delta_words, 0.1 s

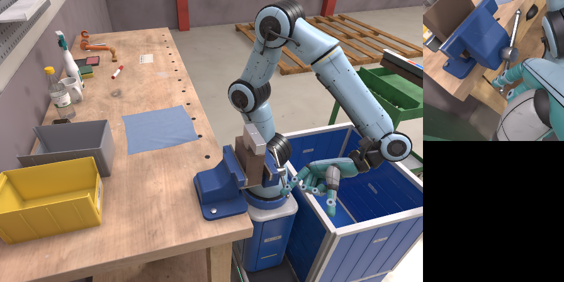R 252 608 482, -53 51 -68, -64 28 71, 79, tips 18 -13 147, 28 124 148, 7 42 86, -10 39 80, -23 40 74. Camera 639, -1 63 78, 100 2 0

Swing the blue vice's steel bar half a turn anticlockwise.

R left 3 down 29 away 22 tipaway 3 ccw 1 tipleft 1 close 1t500500500i497500500m500500500r500500501l501500500
